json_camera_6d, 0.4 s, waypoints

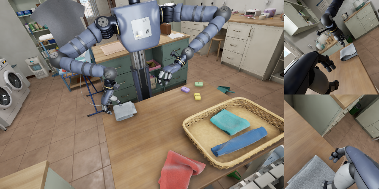R -166 85 812, 40 65 65, -78 61 -13, 59, tips 15 10 124, 24 83 125, 6 84 125, -10 40 66, -22 39 59. L 132 -72 823, -22 89 40, 84 -4 55, 30, tips 15 -25 124, 24 -69 125, 7 -69 125, -10 -40 66, -21 -39 59. Base. Camera 584, -15 -79 -59
{"right": {"position": [-0.166, 0.085, 0.812], "rotation": [0.480, 0.455, -0.750, -0.783, 0.608, -0.132], "gripper": 0.059, "thumb": [0.015, 0.010, 0.124], "index": [0.024, 0.083, 0.125], "middle": [0.006, 0.084, 0.125], "ring": [-0.010, 0.040, 0.066], "little": [-0.022, 0.039, 0.059]}, "left": {"position": [0.132, -0.072, 0.823], "rotation": [-0.502, -0.455, 0.735, 0.836, -0.037, 0.548], "gripper": 0.030, "thumb": [0.015, -0.025, 0.124], "index": [0.024, -0.069, 0.125], "middle": [0.007, -0.069, 0.125], "ring": [-0.010, -0.040, 0.066], "little": [-0.021, -0.039, 0.059]}, "base": [0.000, 0.000, 0.000]}

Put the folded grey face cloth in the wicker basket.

{"right": {"position": [-0.173, 0.089, 0.816], "rotation": [0.376, 0.506, -0.776, -0.829, 0.558, -0.037], "gripper": 0.060, "thumb": [0.015, 0.010, 0.124], "index": [0.024, 0.084, 0.125], "middle": [0.006, 0.084, 0.125], "ring": [-0.010, 0.040, 0.066], "little": [-0.021, 0.039, 0.059]}, "left": {"position": [0.132, -0.073, 0.823], "rotation": [-0.502, -0.455, 0.735, 0.836, -0.038, 0.548], "gripper": 0.030, "thumb": [0.015, -0.025, 0.124], "index": [0.024, -0.069, 0.125], "middle": [0.007, -0.069, 0.125], "ring": [-0.010, -0.040, 0.066], "little": [-0.021, -0.039, 0.059]}, "base": [0.000, 0.000, 0.000]}
